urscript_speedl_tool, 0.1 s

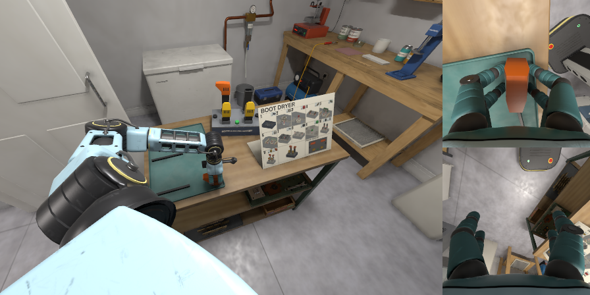R 414 290 -9, 0 100 0, -74 0 67, 112, tips 19 -66 131, 19 66 131, -19 66 131, -19 -66 131. L -28 628 381, 0 100 0, 13 0 -99, 30, tips 19 24 131, 19 -22 131, -19 -23 130, -19 23 131. Base. Head 42 48. Camera 673, 0 74 67, 100 0 0

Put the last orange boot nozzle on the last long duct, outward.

speedl(in_tool([0.000, 0.000, 0.000, 0.00, 0.00, 0.00]), a=5) # right
rq_move(0) # right
set_thumb([0.000, 0.000, 0.000]) # right
set_index([0.000, 0.000, 0.000]) # right
set_middle([0.000, 0.000, 0.000]) # right
set_ring([0.000, 0.000, 0.000]) # right
speedl(in_tool([-0.004, 0.004, -0.088, 0.00, 0.00, 0.00]), a=5) # left
rq_move(221) # left
set_thumb([0.000, 0.000, 0.000]) # left
set_index([0.000, 0.000, 0.000]) # left
set_middle([0.000, 0.000, 0.000]) # left
set_ring([0.000, 0.000, 0.000]) # left
set_base([0.000, 0.000, 0.00])
set_head([0.00, 0.00])
